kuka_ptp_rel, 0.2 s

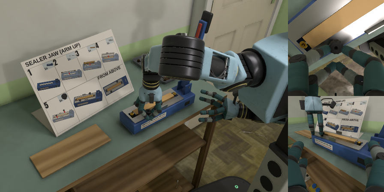R joints -28 11 -66 118 -67 -9 135, 204 196 93, 56 83 -1, 83 -56 1, 112, tips 19 -66 131, 19 66 131, -19 66 131, -19 -66 131. L joints 35 129 -59 141 -82 56 -89, 243 414 84, 0 0 -100, -31 -95 0, 17, tips 18 17 130, 19 -17 130, -19 -5 130, -19 5 130. Torso joints 651. Base. Camera -430 750 757, 71 -33 -62, -39 -92 4

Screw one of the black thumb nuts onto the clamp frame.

L: PTP_REL {A1 -0.05, A2 -0.29, A3 -0.04, A4 -0.21, A5 -0.14, A6 0.21, A7 -2.64}
L: GRIP(2.3)
